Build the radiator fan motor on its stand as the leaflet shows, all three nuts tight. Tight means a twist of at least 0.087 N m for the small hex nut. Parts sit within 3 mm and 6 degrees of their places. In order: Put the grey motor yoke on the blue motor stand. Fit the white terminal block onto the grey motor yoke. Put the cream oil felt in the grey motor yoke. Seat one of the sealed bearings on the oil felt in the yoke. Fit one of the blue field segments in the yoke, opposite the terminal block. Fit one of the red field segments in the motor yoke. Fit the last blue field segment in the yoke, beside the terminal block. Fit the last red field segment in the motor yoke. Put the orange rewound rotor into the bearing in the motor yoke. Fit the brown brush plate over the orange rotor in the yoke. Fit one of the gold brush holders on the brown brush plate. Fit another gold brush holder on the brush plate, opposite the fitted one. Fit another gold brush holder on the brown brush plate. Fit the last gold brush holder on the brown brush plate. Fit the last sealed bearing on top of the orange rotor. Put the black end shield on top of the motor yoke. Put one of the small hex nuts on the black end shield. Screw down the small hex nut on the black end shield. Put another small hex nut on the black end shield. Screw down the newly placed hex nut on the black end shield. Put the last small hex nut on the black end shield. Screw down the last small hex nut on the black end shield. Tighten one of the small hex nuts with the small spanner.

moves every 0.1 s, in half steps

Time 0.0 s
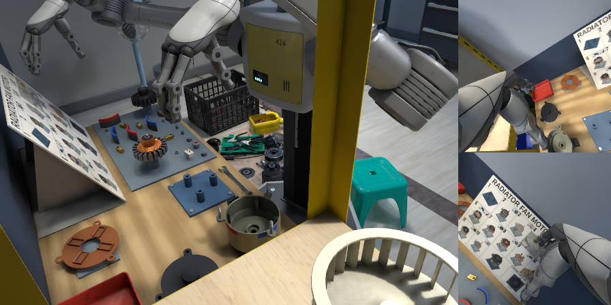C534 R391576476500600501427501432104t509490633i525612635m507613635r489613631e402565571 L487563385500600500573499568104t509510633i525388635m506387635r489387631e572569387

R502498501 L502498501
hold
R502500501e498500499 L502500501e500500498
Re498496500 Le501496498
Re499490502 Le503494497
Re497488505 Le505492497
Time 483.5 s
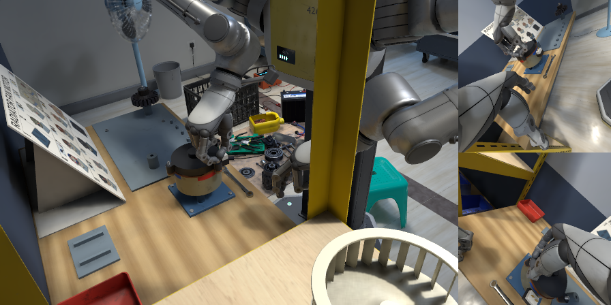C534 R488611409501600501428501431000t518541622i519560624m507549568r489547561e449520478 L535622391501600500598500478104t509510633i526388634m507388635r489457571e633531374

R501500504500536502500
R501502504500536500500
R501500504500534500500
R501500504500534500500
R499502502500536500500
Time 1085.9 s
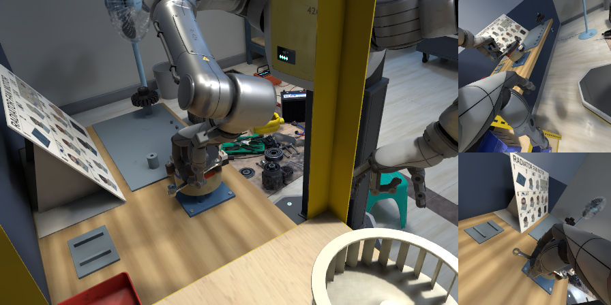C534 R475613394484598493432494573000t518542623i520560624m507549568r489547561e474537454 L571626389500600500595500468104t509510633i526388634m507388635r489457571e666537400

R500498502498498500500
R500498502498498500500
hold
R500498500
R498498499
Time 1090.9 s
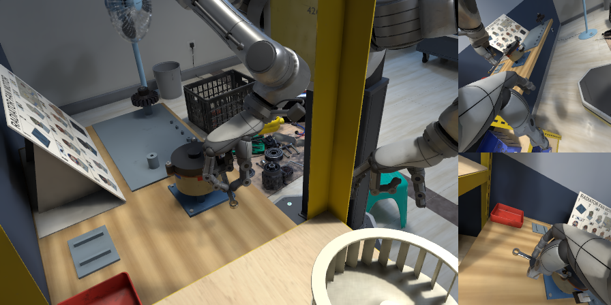C534 R495612386497598482401494485000t518542623i520560624m507549568r489547561e474524458 L571626389500600500595500468104t509510633i526388634m507388635r489457571e666537400

R510498508500486500500
R510498506500486500500
R510498506500486500500
R510498508500486500500
R510496508500486500500
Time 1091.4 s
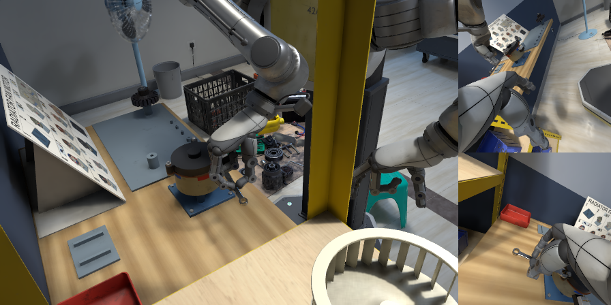C534 R497612387499598482404494472000t518542623i520560624m507549568r489547561e473522460 L571626389500600501595500468104t509510633i526388634m507388635r489457571e666537400

R510496508500486500500
R510498506498486499500
R510500508498486499500
R510498508500486500500
R508498508500486500500
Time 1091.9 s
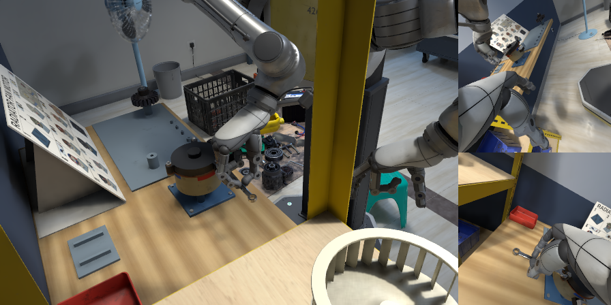C534 R500612388501598482409494459000t518543623i520560624m507549568r489547561e471521461 L571626389500600500595500468104t509510633i526388634m507388635r489457571e666537400

R508498508500488500500
R508498508500486500500
R508498508500486498500
R509498510500486498500
R509498510500486500500
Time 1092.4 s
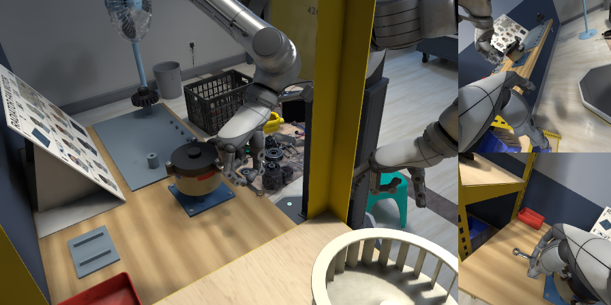C534 R503612390504598483415494447000t518543623i520560624m507549568r489547561e469519463 L571626389500600500595500468104t509510633i526388634m507388635r489457571e666537400

R509498510498486500500
R509500510498486500500
R507500511500488500500
R507498511500488498500
R507498511500486498500
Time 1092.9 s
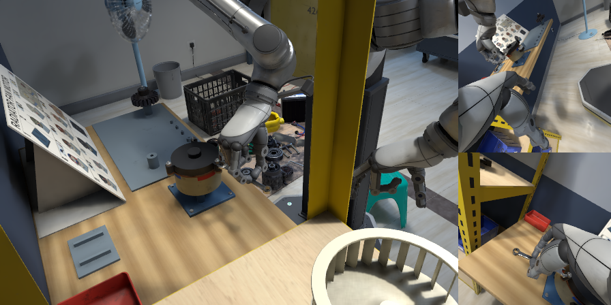C534 R505612392506598483423494437000t518543623i520560624m507549568r489547561e467518465 L571626389500600501595500468104t509510633i526388634m507388635r489457571e666537400

R507500513500486500500
R509500512500486500500
R507498511500486500500
R507498511500486500500
R505498511500486498500
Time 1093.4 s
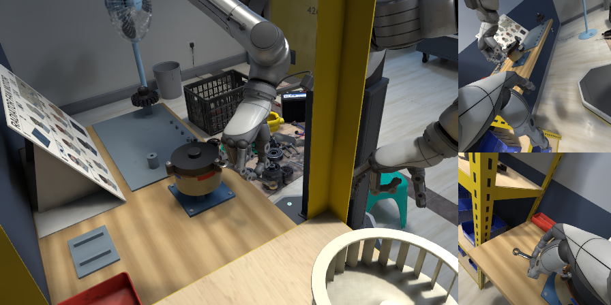C534 R507613394508598484432494427000t518543623i520560624m507549568r489547561e464517467 L571626389500600501595500468104t509510633i526388634m507388635r489457571e666537400

R507498513500486498500
R505498513500486500500
R505498513500486500500
R505498511498488499500e494496508
R507498511498488499500
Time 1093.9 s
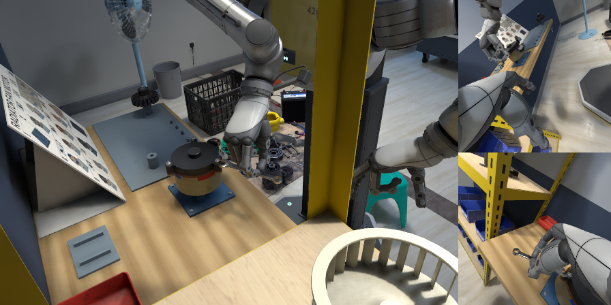C534 R509612397511598485442494419000t518543623i520560624m507549568r489547561e461516470 L571626389500600500595500468104t509510633i526388634m507388635r489457571e666537400

R505498513500486500500
R505498513500486500500
R503500514500486500500
R503500514500486500500
R503498514500486498500
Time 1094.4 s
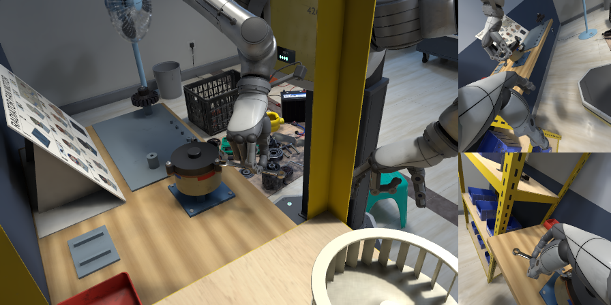C534 R510613400512598487454494412000t518543623i520560624m507549568r489547561e459516472 L571626389500600500595500468104t509510633i526388634m507388635r489457571e666537400

R505498513500486498500
R505498513500486500500
R503498514500486500500
R503498514500488498500
R503498514500488498500
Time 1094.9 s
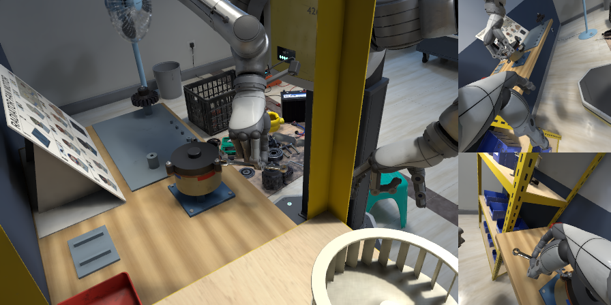C534 R512612403514598489465494406000t518543623i520560624m507549568r489547561e455515475 L571626389500600500595500468104t509510633i526388634m507388635r489457571e666537400

R503498512500488500500
R500500510500488500500
hold
hold
R501498504
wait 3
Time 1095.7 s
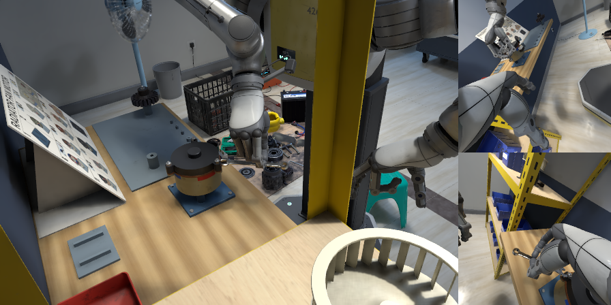C534 R512613404515598490472494404000t518543623i520560624m507549568r489547561e454515477 L571626389500600500595500468104t509510633i526388634m507388635r489457571e666537400

hold
R499498504498500500500
hold
R500496506496500499500
R500496506494500500500
R498498507
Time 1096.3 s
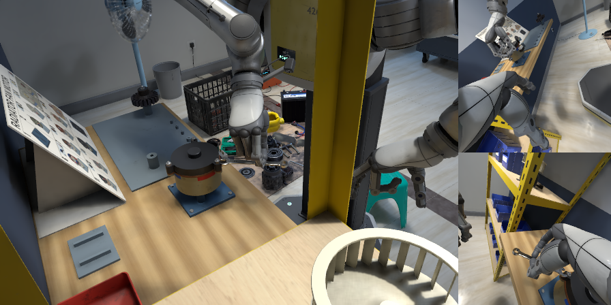C534 R512612404514598487472491404000t518543623i520560624m507549568r489547561e453516478 L571626389500600500595500468104t509510633i526388634m507388635r489457571e666537400

R500500506496502501500
R500500506
R499498504496500501500
R499498504
hold
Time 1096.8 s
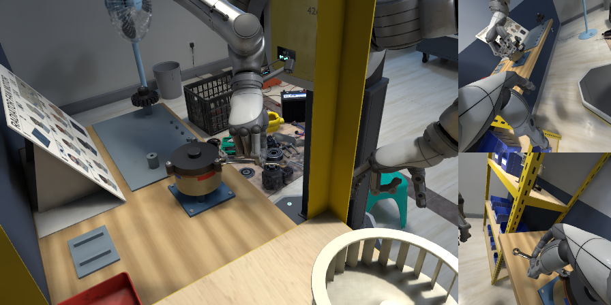C534 R512612405514598484471488405000t518543623i520560624m507549568r489547561e452516478 L571626389500600500595500468104t509510633i526388634m507388635r489457571e666537400

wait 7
R501498504
R501496504
R502496501
R502496501
hold
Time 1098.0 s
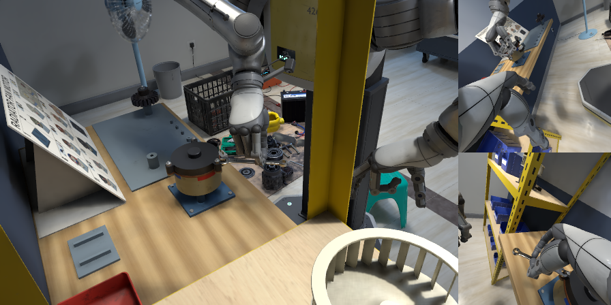C534 R512612405514598484471489405000t518543623i520560624m507549568r489547561e452516478 L571626389500600500595500468104t509510633i526388634m507388635r489457571e666537400

R501496504
hold
hold
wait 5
R501500504499500502500
hold
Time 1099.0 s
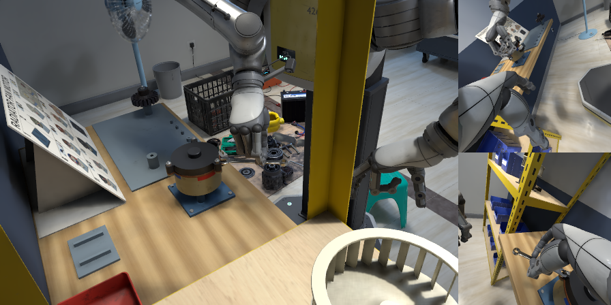C534 R512612405513598484472488405000t518543623i520560624m507549568r489547561e452516478 L571626389500600500595500468104t509510633i526388634m507388635r489457571e666537400

R501500504497502503500
R501500504497502505500
R501498504497500505500
R500498502497500503500
hold
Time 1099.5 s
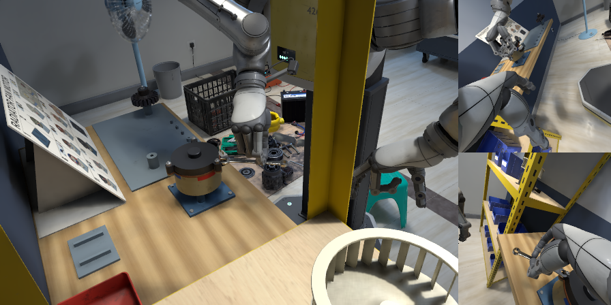C534 R512612405510598481471485405000t518543623i520560624m507549568r489547561e453516477 L571626389500600500595500468104t509510633i526388634m507388635r489457571e666537400

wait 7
R499496504
hold
hold
hold
R499498502
R497498503
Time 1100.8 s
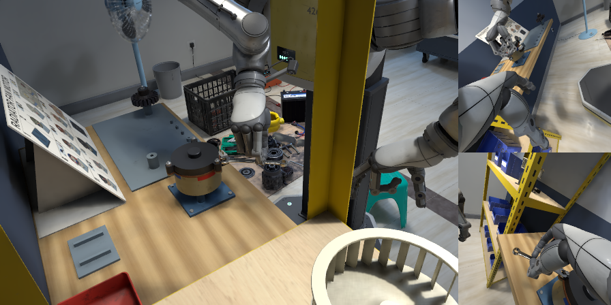C534 R512612405510598481471485406000t518543623i520560624m507549568r489547561e453516477 L571626389500600500595500468104t509510633i526388634m507388635r489457571e666537400

R495496503
hold
R497498503
hold
R497498503
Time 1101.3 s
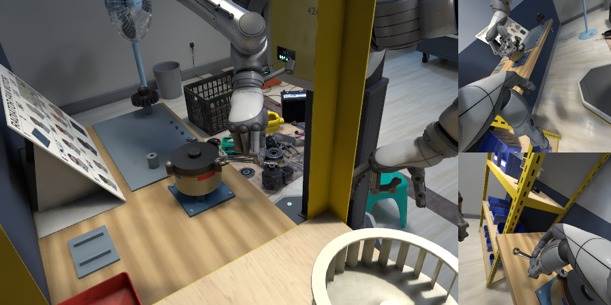C534 R511612405510598481471485406000t518543623i520560624m507549568r489547561e452516478 L571626389500600500595500468104t509510633i526388634m507388635r489457571e666537400

R497498503
R497498503
R497498503
R497498503
R497500503
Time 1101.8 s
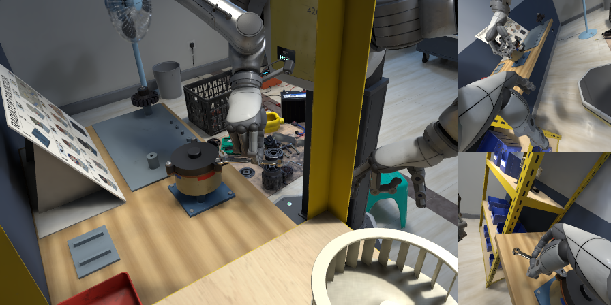C534 R510612405510598481471485405000t518543623i520560624m507549568r489547561e452516478 L571626389500600500595500468104t509510633i526388634m507388635r489457571e666537400

R497500503
R497498503
R497498503
hold
hold
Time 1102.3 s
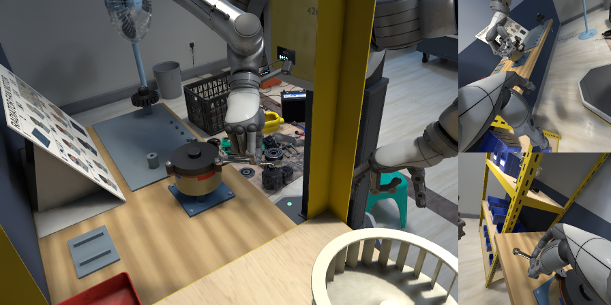C534 R509612405510598481471485405000t518543623i520560624m507549568r489547561e451516478 L571626389500600500595500468104t509510633i526388634m507388635r489457571e666537400

hold
hold
hold
hold
hold
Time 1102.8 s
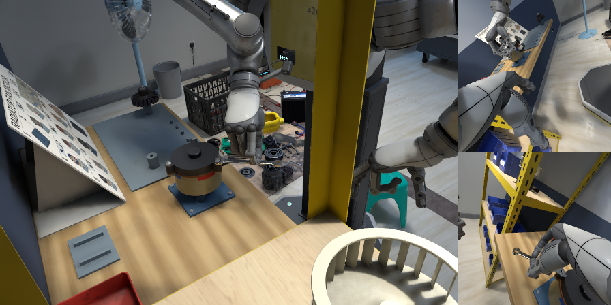C534 R509612405510598481471485406000t518543623i520560624m507549568r489547561e451516478 L571626389500600500595500468104t509510633i526388634m507388635r489457571e666537400

hold
hold
hold
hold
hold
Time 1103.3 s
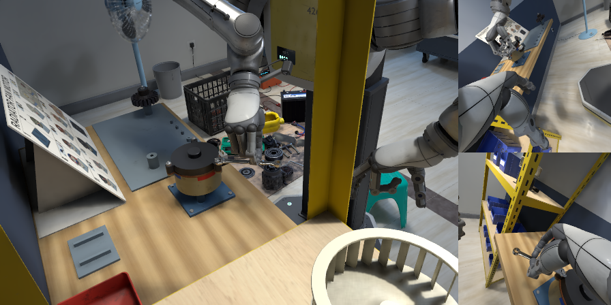C534 R509612405510598481471485406000t518543623i520560624m507549568r489547561e451516478 L571626389500600500595500468104t509510633i526388634m507388635r489457571e666537400

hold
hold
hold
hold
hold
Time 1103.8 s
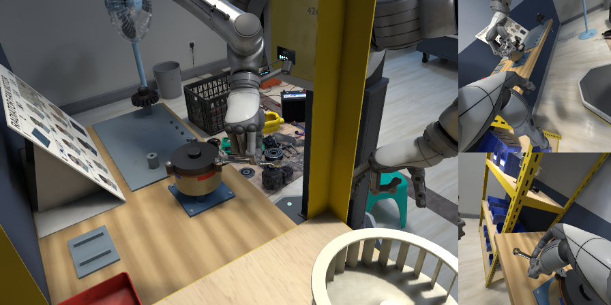C534 R509612405510598481471485406000t518543623i520560624m507549568r489547561e451516478 L571626389500600500595500468104t509510633i526388634m507388635r489457571e666537400

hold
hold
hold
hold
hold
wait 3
